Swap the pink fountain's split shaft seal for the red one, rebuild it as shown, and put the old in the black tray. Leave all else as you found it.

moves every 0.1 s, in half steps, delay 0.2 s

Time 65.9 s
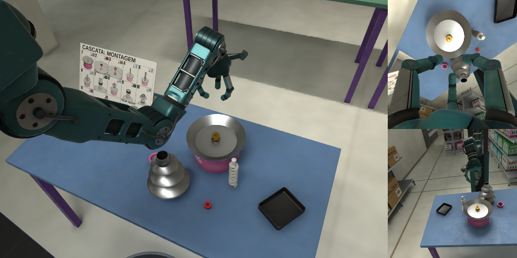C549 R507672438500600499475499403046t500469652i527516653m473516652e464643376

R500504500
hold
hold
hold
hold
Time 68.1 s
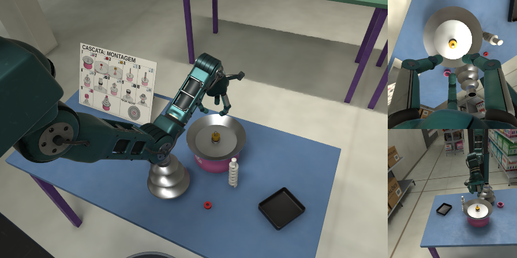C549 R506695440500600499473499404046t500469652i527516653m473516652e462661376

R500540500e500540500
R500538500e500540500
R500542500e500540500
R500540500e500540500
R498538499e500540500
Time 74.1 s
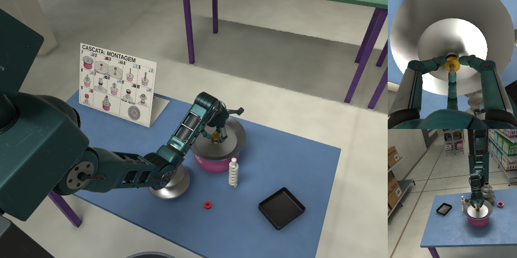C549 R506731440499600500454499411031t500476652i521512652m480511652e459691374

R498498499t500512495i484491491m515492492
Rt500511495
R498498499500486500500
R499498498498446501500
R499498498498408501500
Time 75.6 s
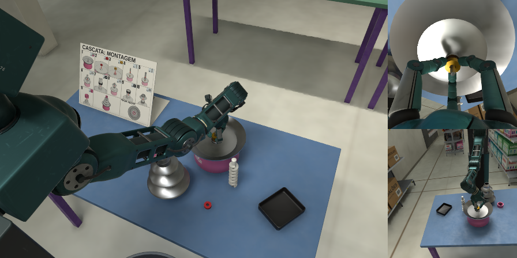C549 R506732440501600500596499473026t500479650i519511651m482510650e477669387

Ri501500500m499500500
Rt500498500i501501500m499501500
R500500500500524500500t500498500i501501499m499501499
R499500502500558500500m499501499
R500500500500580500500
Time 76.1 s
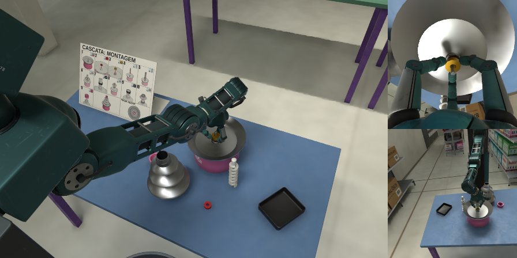C549 R506731440501600500600499501031t500476651i521512651m480512651e480659392

R500500500500594500500
R501502498500606500500
R499502498500612500500
R496500499500612500500t500499500i501501500m499501501
R498498499500612500500t500499500
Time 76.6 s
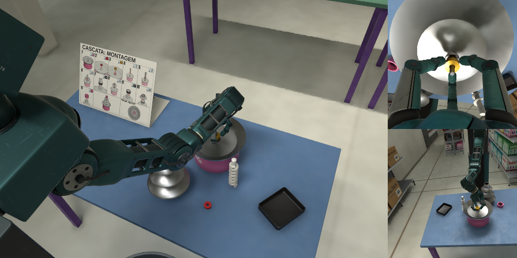C549 R507731440500600499568499427033t500475651i522513651m479512650e473678382

R498500499501614498500t500499502i501500502m498501503
R498500501501612498500t500501502i496498502m500500502
R498500501501604498500t500502501i494496501m502499501
R499500502501566498500t500505500i496498500m504498500
R499500502500524500500t500501500i496498500m504498500
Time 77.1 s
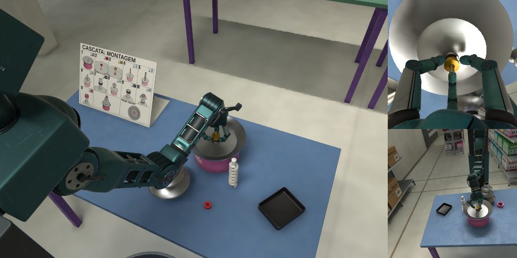C549 R506731439500600499472499404035t500474653i522512653m478513652e462690374

Ri499500500m504498501
R498500499500500500500t500505498i492496497m505497498
Rt500514494i482490490m515491491
Rt500518492i477487487m520488488
hold
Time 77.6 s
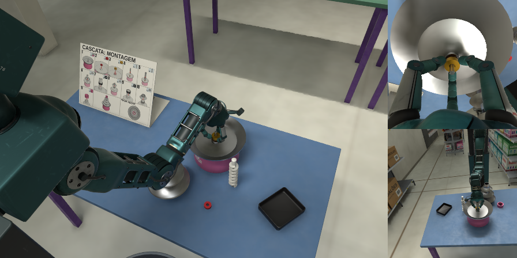C549 R506731440500600500453500412029t500476653i519511653m481511653e459691374

hold
R498498499
hold
Rm518490490
Rt500518491i476486485m521488487
Rt500521490i474485483m523487485
Rt500523488i471483481m526485483
R498498499500474500500
R498498499500430500500
R498498499499400502500
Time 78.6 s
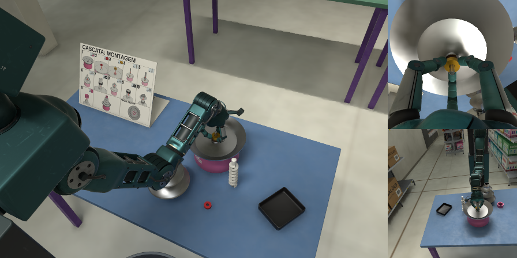C549 R506731440500600499453499412026t500478652i518511652m482510651e459691374

R498498499499388502500
R498498499500386500500
R496498499500388500500
R498498499499388502500
R498500499499390502500
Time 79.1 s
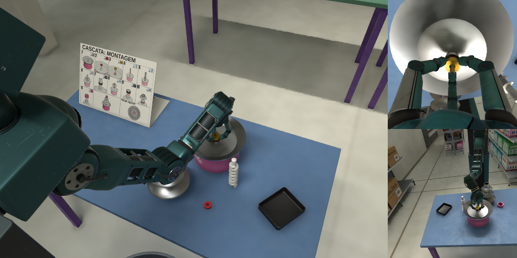C549 R506731440501600499536499407026t500478652i518511652m482510651e467685377

R498500499499392502500
R498500499499398502500
R498498499499414502500t500514494i480489489m518490491
R496498499500450500500t500503499i495497498m505498498
R496498499498482499500t500499500i501500500m499500500
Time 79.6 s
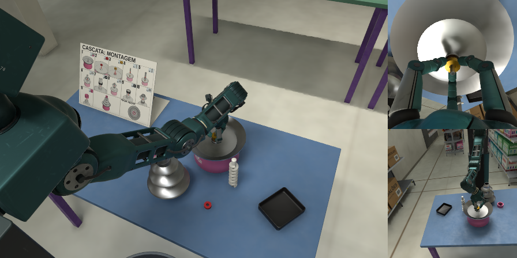C549 R506731440501600500598499480026t500479651i519511652m482510651e478667388

R496500499498496499500t500498500
R498500499498510499500t500498500i501500500m499501500
R500500500499546498500t500497500i501500500m499501500
R500502500501580498500t500495500i504503499m495503499
R500502500501600498500m494503499
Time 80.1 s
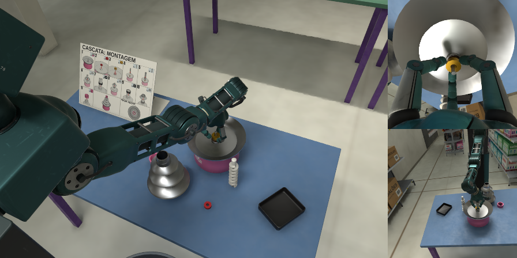C549 R506731440500600500600500501032t500477652i522513653m480512652e480661392

R501500498500610500500t500496500i504502499m495503500
R501500498500612500500t500498501i502501500
R500500500502612501500m499500501
R498500501501612498500
R498500499501612498500t500501500i499499500
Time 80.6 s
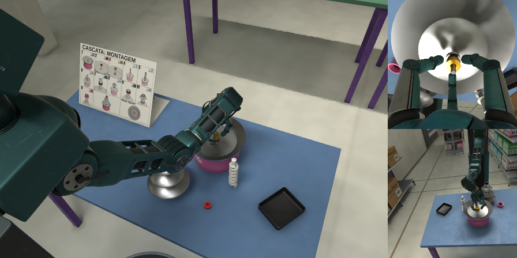C549 R506731439500600499563499423043t500471652i526515652m474515652e471681380

R498500499501612498500t500505500i494497500m505497500
R498500501500610500500i491495500m509495500
R499500502502574501500t500505500i494497500m509495500
R499500502501530498500t500501500i496497500m504497500
Rt500503499i496498499m502499499
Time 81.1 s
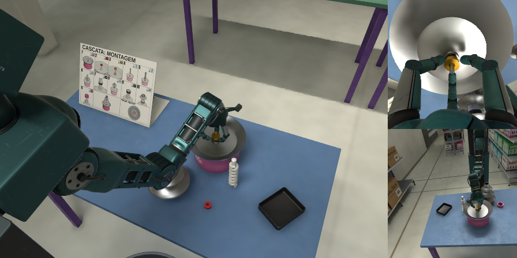C549 R506731439499600499466499406036t500474653i522513653m477513653e460691374

Rt500510496i488493494m510495495
Rt500516493i480489489m517490490
Rt500517492i478488487m519489488
R498500499500482500500m518490490
R498500499500440500500i480488488m517490490
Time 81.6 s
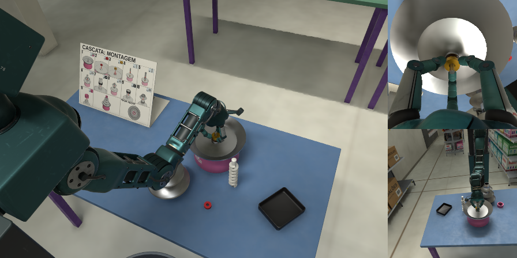C549 R506731440500600499453499412027t500476652i519511652m483510652e459691374

R501500498499404502500t500518492i477487487m519489489
R500500500499390502500t500520490i475485484m522487486
R498500499500388500500t500522489i472484482m525486484
R498500499500388500500
R498500501499388502500
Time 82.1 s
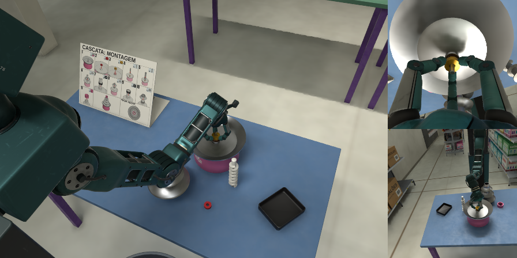C549 R506731439500600499511499401026t500477652i519511652m483510651e464688375

R498500501499388502500i472483481
R498500501499392502500
R498500501499398502500
R498500501500408500500t500517492i477486486m520489488
R496500501500440500500t500507497i490494496m508495496
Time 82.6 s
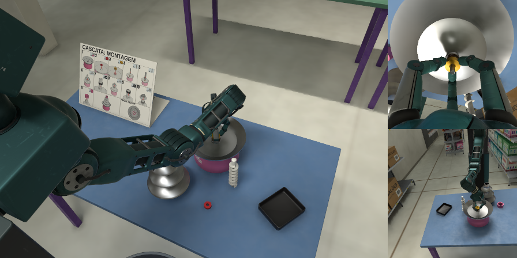C549 R506731439501600500591499459026t500478651i519511652m483510651e476673385

R495500503498476499500t500499500i500500501m500500501
R496500501498494499500t500498500i501500500m499500500
R496500501498502499500t500498500i501501500m499500500
R498502501498536499500t500497500i501501499m500500499
R500502500499576498500t500495500i503502499m497502499
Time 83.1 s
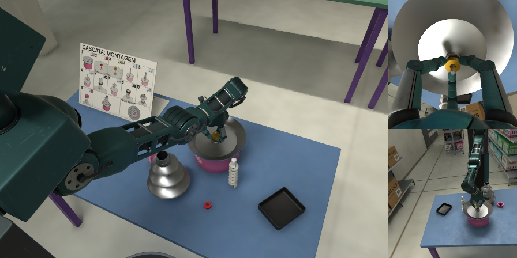C549 R506731439500600501600500503030t500477651i521512653m481511652e480661392

R501502498501600498500m495503499
R501500498500608500500t500497501i503502500m494503500
R502498499500612500500t500498501m496502501
R500500500501612498500
R498502499501612498500
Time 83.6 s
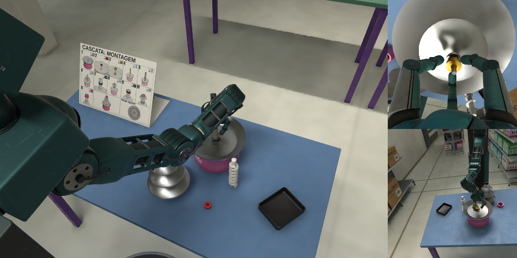C549 R506731439501600499581499441040t500472652i525514652m476514651e474677382

R498500499500612500500
R500500500502612501500t500506500i495497500m505497500
R500500500501612498500t500510500i491495500m509495500
R499500502501582498500t500504499i495497499m505497499
R499500502501538498500t500510496i487492494m513492494
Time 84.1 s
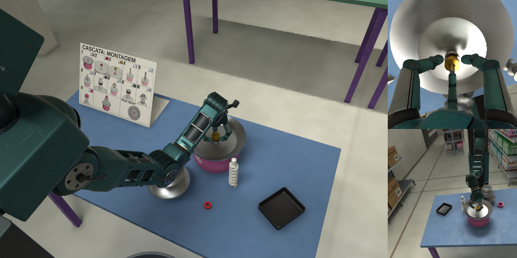C549 R506731439499600499489499401042t500471652i525514652m475515652e462689374

Rt500517490i478488486m520488487
Rt500518491i478487486m520488487
Rt500513494i483490491m515492492
R498498499500472500500i484491491
R498498499498428499500
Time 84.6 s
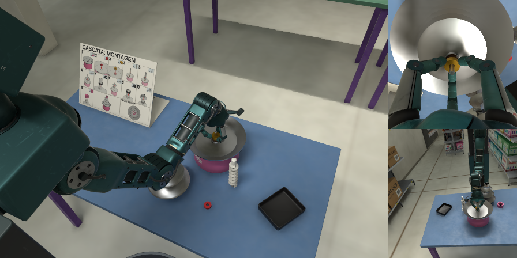C549 R506731440500600500454500411027t500477651i519511651m482510650e459691374

R499498498499398502500t500514494i482490490m516491491
R498498499499388502500
R498498499500388500500t500516493i479488488m518490490
R498498499500386500500t500518491i477486485m521488487
R498498499499388502500t500519490i475486484m522487486
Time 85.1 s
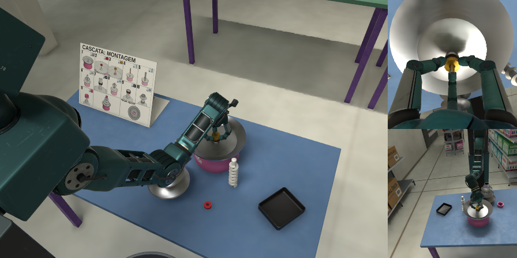C549 R506731439500600499517499401027t500477651i519511651m482510650e465687375

R498498499499390502500
R498498499499392502500t500518491
R498498501499396502500
R498498501499416502500t500511496i484491492m514492493
R496496501500454500500t500502499i497498499m503498499
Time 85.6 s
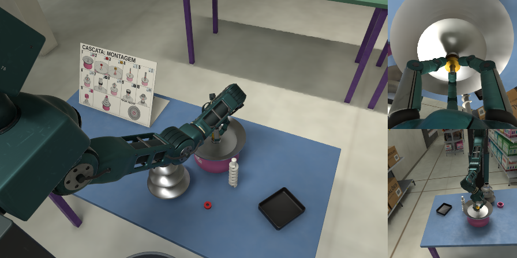C549 R506731439501600500593499464026t500478650i519511651m483510650e476672385

Rt500499500i501500500m499500500
R496498501500496500500t500498500i501501500
R498498501498514499500t500498500m499501500
R500500500499552498500t500497500i501500499
R502502501501586498500t500499500m500500499
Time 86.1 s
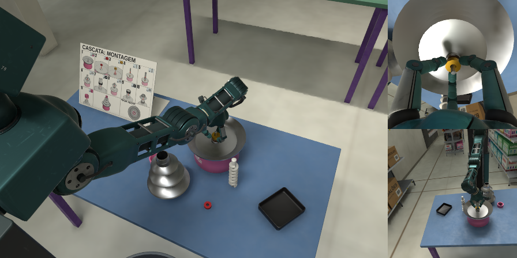C549 R506731440500600501600500503031t500477651i522512652m480511651e480660392

R501502498500604500500
R500500500500610500500
R498500499501612498500
R498502499501612498500
R498502499500614500500
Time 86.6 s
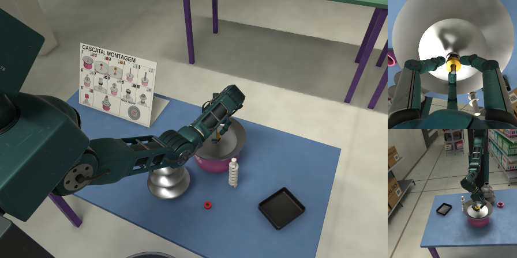C549 R506731440500600499582499443033t500475651i523513651m480512650e473678382

R500500500500612500500t500499501i500500501m498501502
R500500500501612498500t500501501i496497501m500500502
R500500500501604498500t500497501i497498501
R499500502501566498500t500497501m503499501
R499500502501526498500i501501500m503498500
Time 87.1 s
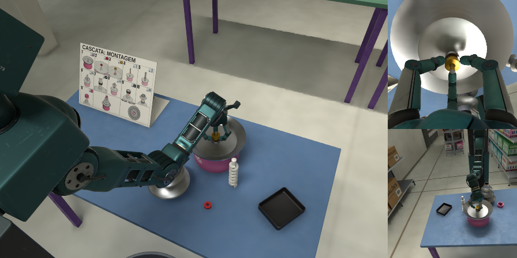C549 R506731439499600499481498402035t500475652i522513652m478513652e462690374

Rm504498500
Rt500508497i489494495m509495495
Rt500517493i478487489m519489489
Rt500524489i471483482m526485482
Rt500515494i479488488m519489489
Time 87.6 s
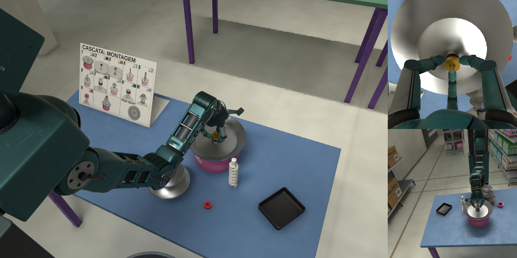C549 R506731440500600500453499412032t500473652i521512652m482510652e459691374

Rt500512495i481489490m517490490
R500500500t500512495
hold
hold
R500500500500454500500
R500500500500408500500
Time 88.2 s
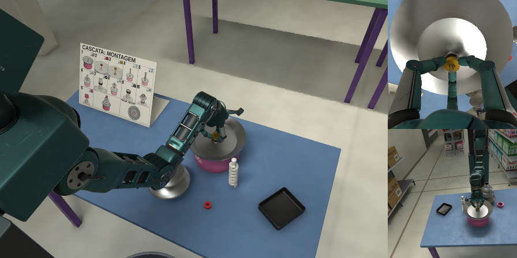C549 R506731440500600499453499412027t500477651i519511651m483510651e459691374

R500500500499388502500t500515493i478488487m520489488
R500500500499388502500t500517492i475486485m522487486
R500500500500388500500t500519490i472485482m525486483
R500500500500388500500t500519491
R500500500499388502500i472485482m525486484
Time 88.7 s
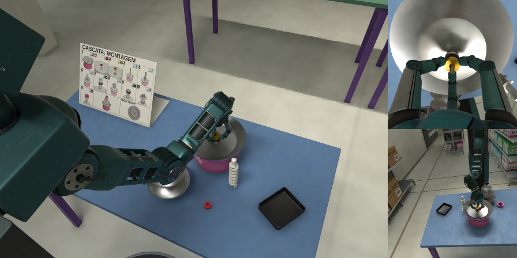C549 R506731439501600499536499407026t500477651i519511651m483510651e466686376

R498498501499388502500i472485482m525486484
R498500501499394502500
R498500501499402502500t500516493i474486485m523488486
R496498501500430500500t500507497i488493495m511494495
R496498501500468500500t500499500i500500501m500500501
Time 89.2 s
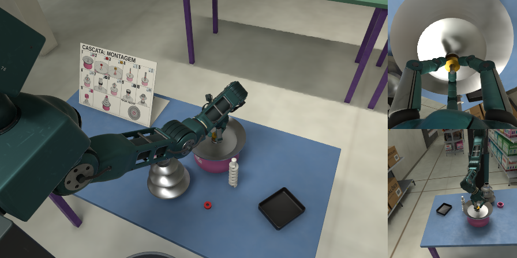C549 R507731439501600500598499480026t500478651i519511651m483510651e477670387

Ri501500500m499500500
Rt500498500i501501499m499500499
R498502501498528499500t500498500i501501499m499500499
R499502502499566498500t500497500i501500499m499501499
R502502499501592498500t500499500
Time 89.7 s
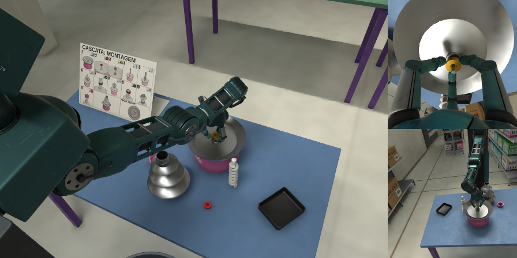C549 R506730439500600500600500501032t500476651i522513652m480511652e480661392

R501500498500604500500
R501500498500610500500t500501500
R500502500501612498500t500499500i502501500m497502500
R500502500501614498500t500498501m496502501
R498500499502612501500t500497501m496502501
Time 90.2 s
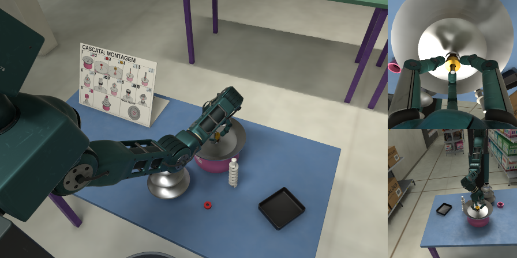C549 R506731439501600499564499423034t500474651i523513652m480512651e473679381

R498500499502612501500t500501502i497498501m502499502
R498500499500612500500t500508501i493496501m502499501
R499500502501594498500t500506501i495497501m503498501
R499500502501552498500t500500499i496497500m505497500
Rt500498499i499500500
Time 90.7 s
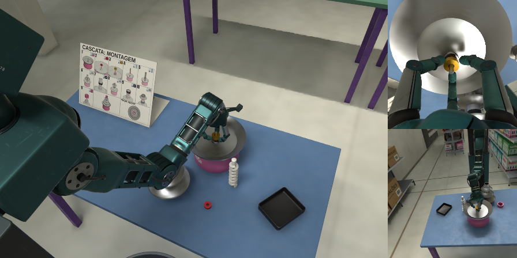C549 R506731439499600500467499406033t500475653i521512653m478513653e461690374

Rt500510497i489494495m509495496
Rt500519493i480489489m518490489
R498502499498484499500t500515495i484491492m514492492
R498502499498442499500t500516493i482490490m516491490
R499500498499404502500t500518492i479488488m519489489
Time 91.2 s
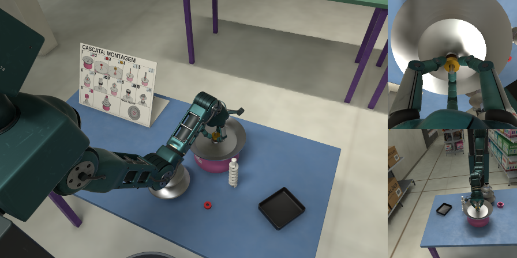C549 R506731439500600500455500411027t500477653i518511652m482511652e459691374

R499500498499388502500t500520490i476486485m521488487
R498500499499386502500t500523489i474485483m524487485
R498500499499388502500t500525488i471484481m526485483
R496500499499388502500t500524488
R498500499499388502500
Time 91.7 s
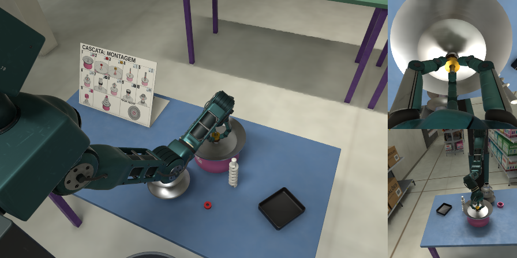C549 R506731440501600499541499409026t500478652i518511652m482510651e467686376

R498500499499390502500
R498500499499396502500
R498500499500406500500t500518491i477487486m520489488
R496500499500442500500t500506498i492495497m507496497
R496500499498478499500t500499500i501500500m499500500
